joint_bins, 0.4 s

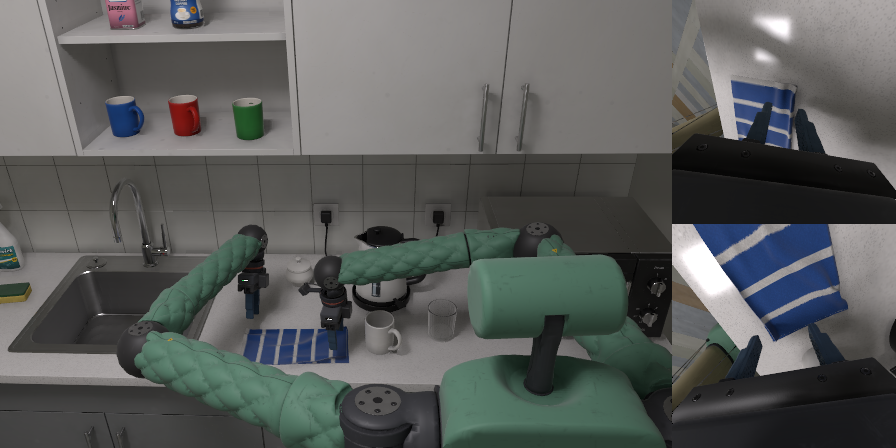R joints 96 -8 -100 86 93 -81 13, 632 359 977, 4 -3 -100, 98 -17 5, 65. L joints 81 67 -83 88 92 -108 -78, 728 604 978, -35 2 -94, 92 -15 -35, 33. Torso joints 681. Camera -633 254 2027, 87 7 -49, 6 -100 -3

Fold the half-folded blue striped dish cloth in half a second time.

131 122 130 130 125 129 193 119 128 132 132 142 122 132 81 93 128
